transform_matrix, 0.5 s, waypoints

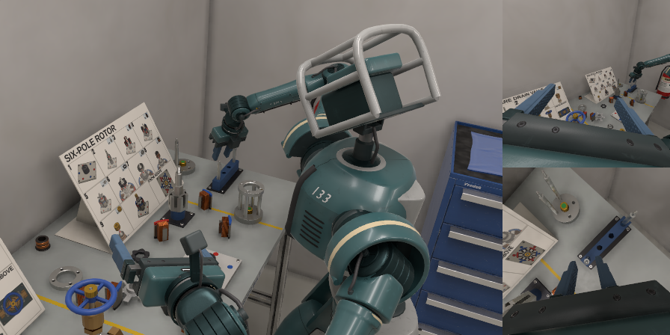R 244 -594 133, 17 -33 -93, -88 -47 1, 34. L 443 272 446, 36 -93 -7, -90 -33 -27, 110. Base. Camera 435 917 948, -17 -86 -49, -99 14 9
right matrix: 0.439 -0.883 0.169 0.244 -0.819 -0.470 -0.328 -0.594 0.369 0.006 -0.929 0.133; gripper: 0.034
left matrix: -0.231 -0.905 0.357 0.443 -0.160 -0.327 -0.931 0.272 0.960 -0.273 -0.070 0.446; gripper: 0.110
base: 0.000 0.000 0.000

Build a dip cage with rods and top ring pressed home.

right matrix: 0.441 -0.882 0.168 0.246 -0.819 -0.472 -0.327 -0.599 0.368 0.006 -0.930 0.105; gripper: 0.028
